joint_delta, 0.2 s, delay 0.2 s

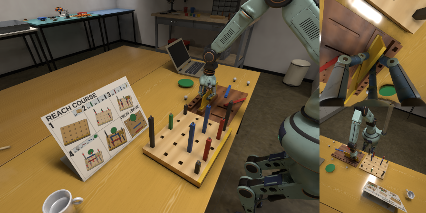R joints 2 32 107 1 32 0, 459 -14 822, 0 0 -100, 100 -4 0, 10, tips 0 -18 146, 4 3 145, -14 8 145. Torso joints 248. Base. Camera 182 848 1373, 47 -67 -58, -82 -57 -1

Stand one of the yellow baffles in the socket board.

R500500500500500500499t500499500i502501502m505497502 B500500500
